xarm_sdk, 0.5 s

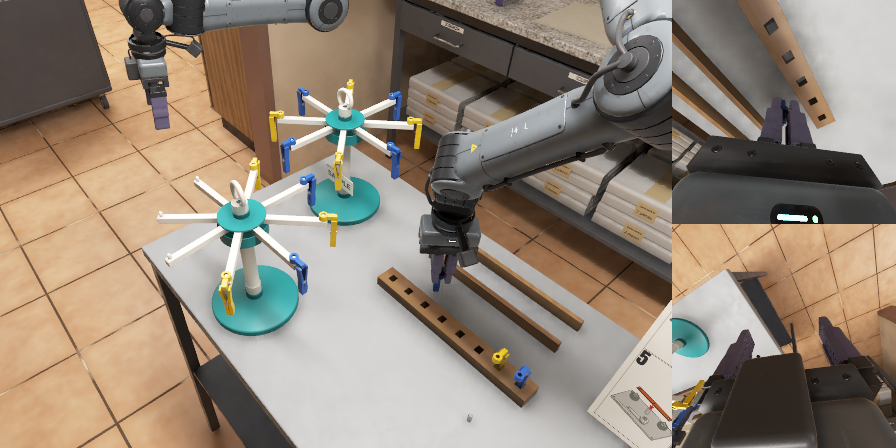R 608 -210 1024, 9 0 -100, 0 -100 0, 94. L 222 307 880, 0 0 -100, 89 -45 0, 12. Base. Camera 643 820 1594, -28 -68 -68, -92 39 0
right.set_servo_cartesian([607.7, -210.3, 1023.8, 179.9, -5.4, 0.1])
right.set_gripper_position(850)
left.set_servo_cartesian([221.5, 306.8, 880.0, -179.9, 0.1, 63.2])
left.set_gripper_position(105)
base.move(0.0, 0.0, 0.0)

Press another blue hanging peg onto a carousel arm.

right.set_servo_cartesian([607.5, -210.3, 1023.8, 179.8, -5.4, 0.1])
left.set_servo_cartesian([243.0, 297.5, 959.4, -179.4, -0.1, 66.9])
left.set_gripper_position(0)
